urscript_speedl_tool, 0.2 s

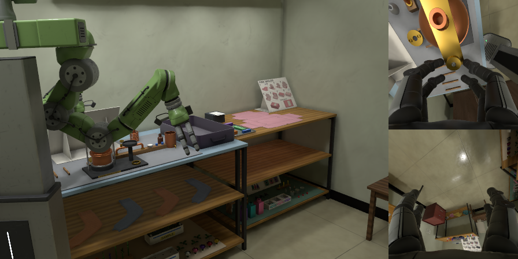R -29 386 1223, 34 94 3, -9 0 100, 126, tips 18 -74 147, 18 74 147, -18 74 147, -18 -74 147. L -588 435 1664, 0 100 0, 27 0 -96, 35, tips 19 26 147, 18 -25 147, -18 -25 146, -18 25 147. Base. Camera 1454, -1 26 96, 100 4 0

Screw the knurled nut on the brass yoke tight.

speedl(in_tool([0.000, 0.000, 0.000, 0.00, 0.00, 0.00]), a=5) # right
rq_move(0) # right
set_thumb([0.000, 0.000, 0.000]) # right
set_index([0.000, 0.000, 0.000]) # right
set_middle([0.000, 0.000, 0.000]) # right
set_ring([0.000, 0.000, 0.000]) # right
speedl(in_tool([0.000, 0.000, 0.000, 0.00, 0.00, -0.05]), a=5) # left
rq_move(184) # left
set_thumb([0.000, 0.000, 0.000]) # left
set_index([0.000, 0.000, 0.000]) # left
set_middle([0.000, 0.000, 0.000]) # left
set_ring([0.000, 0.000, 0.000]) # left
set_base([0.000, 0.000, 0.00])
